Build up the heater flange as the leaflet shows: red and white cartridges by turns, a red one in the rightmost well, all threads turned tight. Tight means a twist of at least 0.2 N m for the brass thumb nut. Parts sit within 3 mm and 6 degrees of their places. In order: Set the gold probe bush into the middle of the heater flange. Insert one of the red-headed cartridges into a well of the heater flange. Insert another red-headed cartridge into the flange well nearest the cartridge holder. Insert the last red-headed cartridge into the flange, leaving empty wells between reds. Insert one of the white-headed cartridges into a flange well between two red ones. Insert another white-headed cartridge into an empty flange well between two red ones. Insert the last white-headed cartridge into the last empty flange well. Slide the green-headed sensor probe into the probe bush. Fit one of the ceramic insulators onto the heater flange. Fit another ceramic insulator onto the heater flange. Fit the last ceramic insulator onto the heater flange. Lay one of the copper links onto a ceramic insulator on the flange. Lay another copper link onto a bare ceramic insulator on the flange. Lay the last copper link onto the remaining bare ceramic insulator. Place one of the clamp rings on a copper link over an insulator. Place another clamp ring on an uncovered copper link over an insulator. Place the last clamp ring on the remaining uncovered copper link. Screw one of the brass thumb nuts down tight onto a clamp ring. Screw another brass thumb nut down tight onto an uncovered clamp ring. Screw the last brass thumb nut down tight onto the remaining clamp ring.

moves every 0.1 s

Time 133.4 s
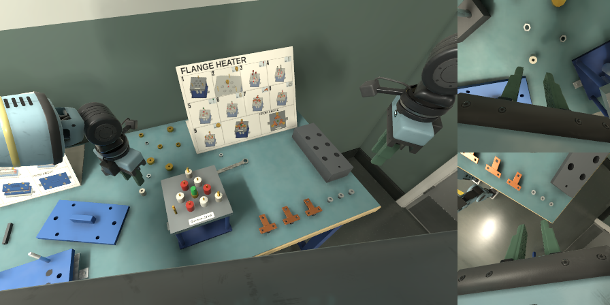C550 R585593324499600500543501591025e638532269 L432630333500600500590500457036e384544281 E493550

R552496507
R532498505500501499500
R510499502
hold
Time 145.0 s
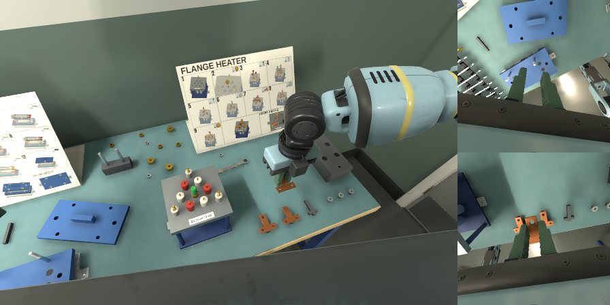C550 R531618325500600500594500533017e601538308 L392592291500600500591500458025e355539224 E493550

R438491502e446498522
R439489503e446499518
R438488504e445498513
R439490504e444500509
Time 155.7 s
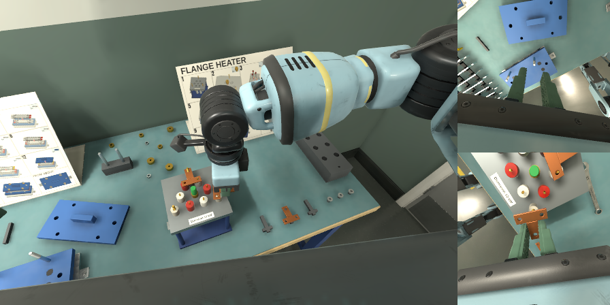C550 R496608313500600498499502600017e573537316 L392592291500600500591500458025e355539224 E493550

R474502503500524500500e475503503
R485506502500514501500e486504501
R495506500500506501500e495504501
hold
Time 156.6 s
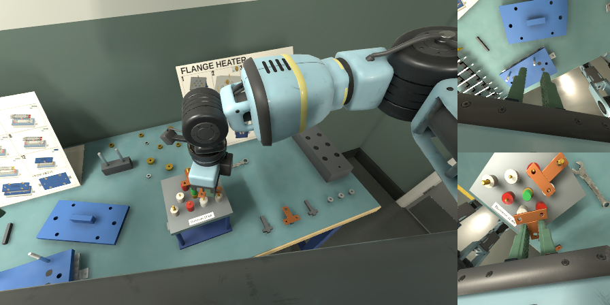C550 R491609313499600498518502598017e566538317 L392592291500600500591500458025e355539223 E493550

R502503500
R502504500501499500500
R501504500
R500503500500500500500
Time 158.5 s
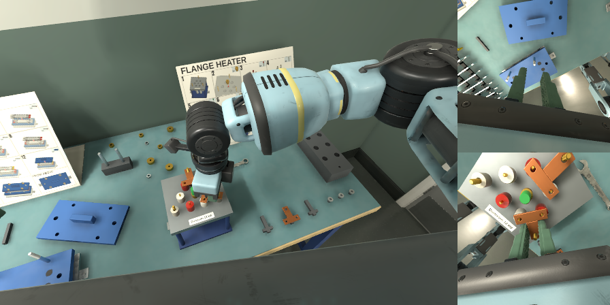C550 R491615313499600499517501598017e566542317 L392592291500600500591500458025e355539224 E493550

R500501500500500500507
hold
R500500500
R501497500500501500500
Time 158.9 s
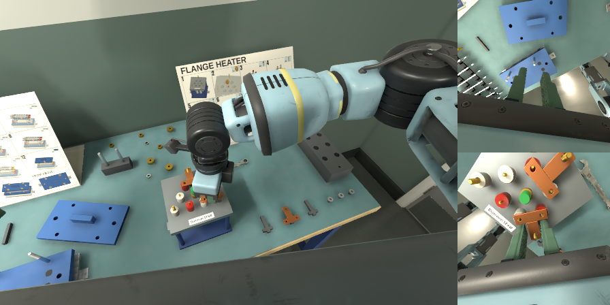C550 R491616313499600499517501598024e566542317 L392592291500600500591500458025e355539223 E493550

R504486500500504500500
R510476501500508500500
R524485502500513500500
R538502502500519499500e535496495
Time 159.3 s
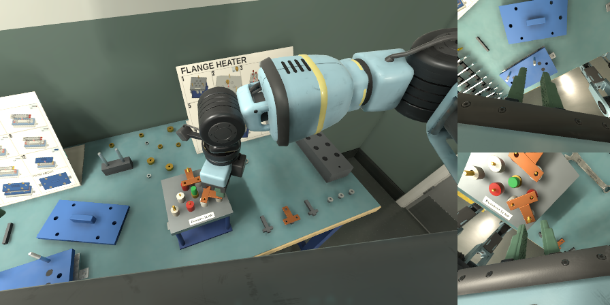C550 R497609313499600499529501596024e572539316 L392592291500600500591500458025e355539224 E493550

R546518503500525499500e541504493
R548527503500530500500e544511490
R549533502500532500500e544517488
R549532503501533500500e543516485
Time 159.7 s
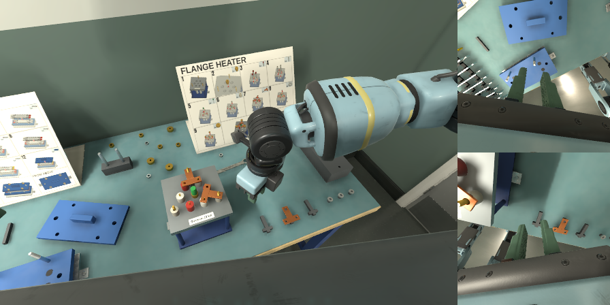C550 R520621315500600500571501570024e591543312 L392592291500600500591500458025e355539223 E493550

R549533503500531500500e541517482
R548532503500529500500e538516480
R543529502500522499500e532513480
R535524501500515499500e525510483
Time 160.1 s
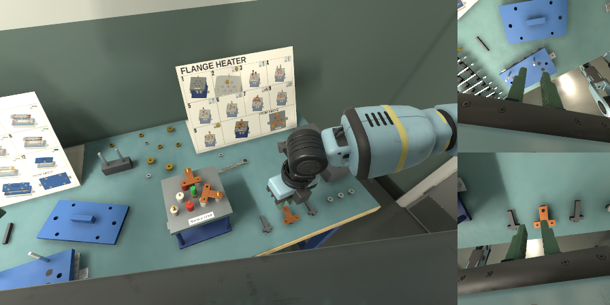C550 R539635316500600500592500538024e607550304 L392592291500600500591500458025e355539224 E493550

R520513502501508500500
R506505500
hold
hold
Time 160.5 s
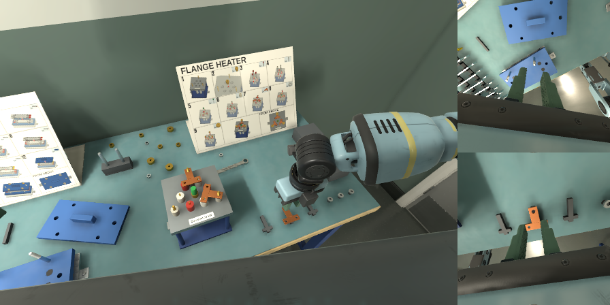C550 R543637316500600500594500534024e612551301 L392592291500600500591500458025e355539224 E493550

R500500500
hold
R501506500500500500510
R502516500500501500500
R502523499
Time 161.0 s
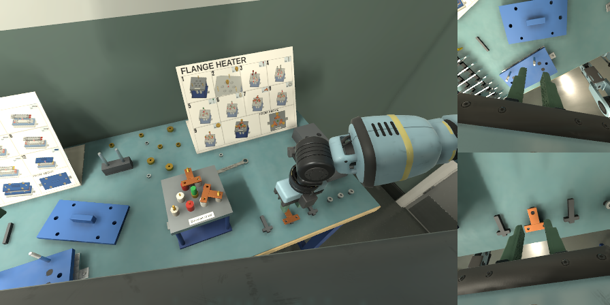C550 R543640316500600500594500533034e611553301 L392592291500600500591500458025e355539224 E493550

R501524500
R500520500
R500514500
R500507500
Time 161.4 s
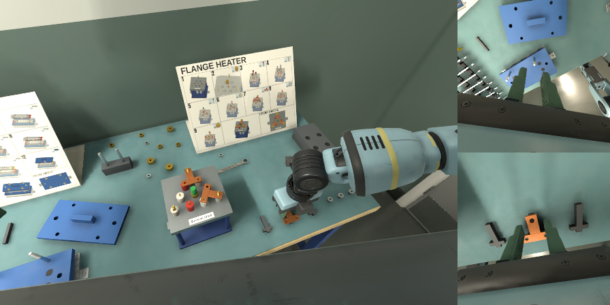C550 R544649316500600500594500533034e609558302 L392592291500600500591500458025e355539224 E493550

R500503500
hold
hold
hold
R500499500
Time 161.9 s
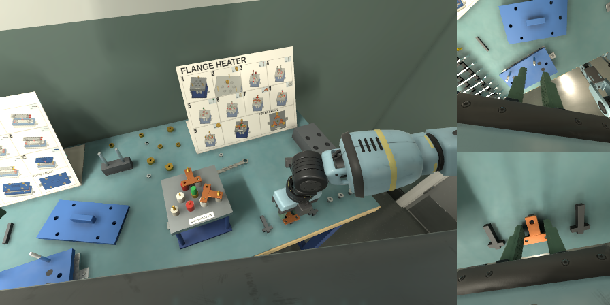C550 R544650316500600500594500533034e609558302 L392592291500600500591500458025e355539224 E493550

R500499501499501500500
hold
hold
hold
R500500500501500500466
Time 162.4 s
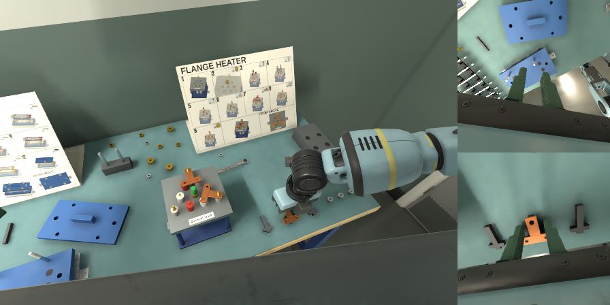C550 R544649316500600499595500532034e609558302 L392592291500600500591500458025e355539224 E493550

hold
hold
hold
R500491500
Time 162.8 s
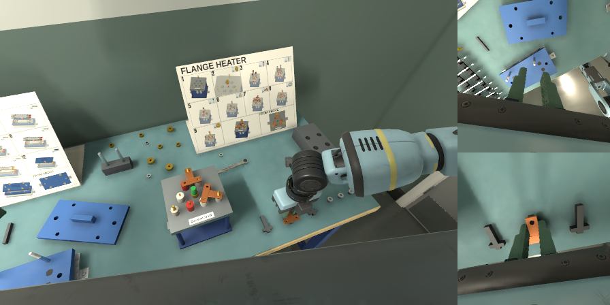C550 R543649316500600500595500532017e609558302 L392592291500600500591500458025e355539224 E493550

R500476500e504484500
R497460500500495500500
R493449499499485499500
R484448497499475499500
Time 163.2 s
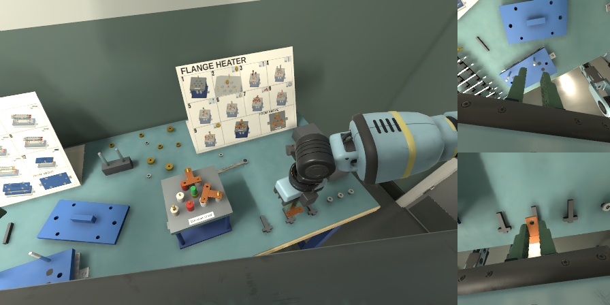C550 R542634316500600500591500542017e611549302 L392592291500600500591500458025e355539224 E493550

R472453496499468500500
R464463495499465500500e473478517
R459470495499463500500e466481519
R458478495500463500500e463487518
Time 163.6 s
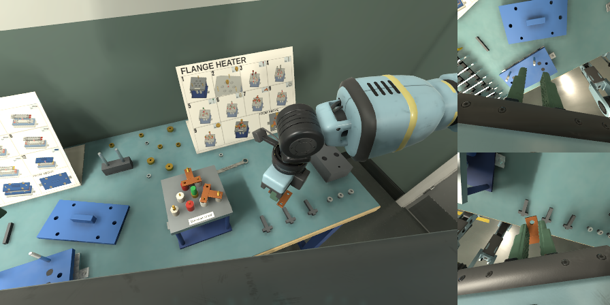C550 R528616314500600499558500582017e601540308 L392592291500600500591500458025e355539224 E493550

R458485495500464500500e462491516
R458488494500464500500e460494514
R457490494499463500500e459496512
R456493494499463500500e458498510
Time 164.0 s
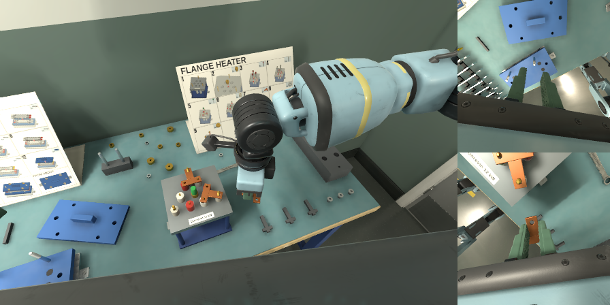C550 R509611312501600499506501600017e583537315 L392592291500600500591500458025e355539224 E493550

R456494494500463501500e457499508
R453494493500463501500e455499506
R450494493500464500500e451501503
R449495493500466500500e451502499
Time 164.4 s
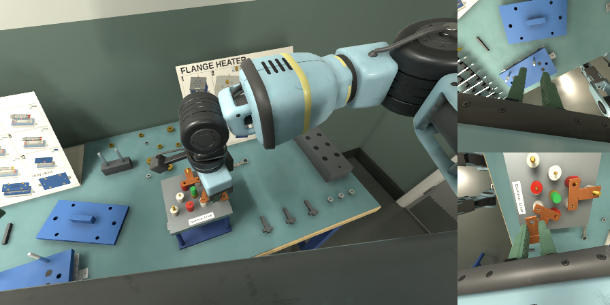C550 R488607308501600499451501587017e562536317 L392592291500600500591500458025e355539223 E493550

R451500492500471501500e453505496
R461503494500479501500
R476506496500487501500
R490506499500494501500
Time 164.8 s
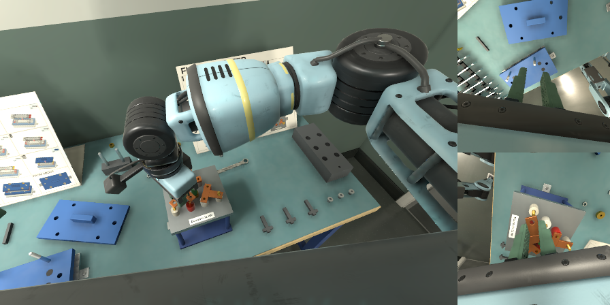C550 R472608306500600499426501568017e546539315 L392592291500600500591500458025e355539224 E493550

hold
R500501500
hold
hold
R500501500
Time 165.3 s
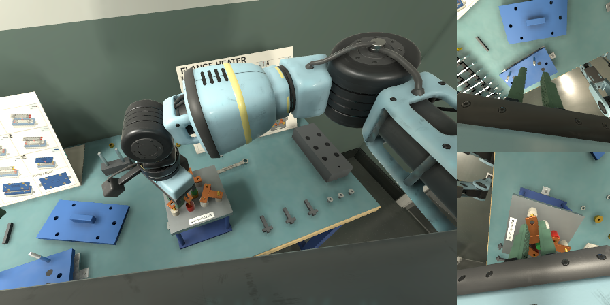C550 R471610306500600499424501565017e545540315 L392592291500600500591500458025e355539224 E493550

R500503500
R500504500
R500504500
R500503500
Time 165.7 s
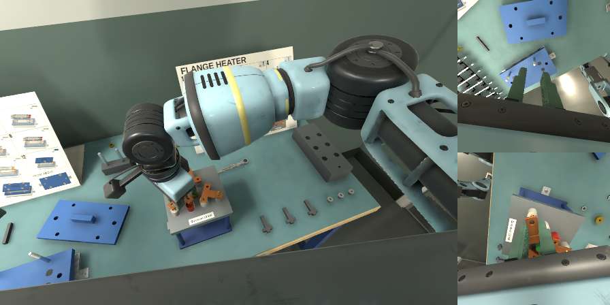C550 R471611306500600499424501565017e545541315 L392592291500600500591500458025e355539224 E493550

R500502500
R500502500
R500502500
hold
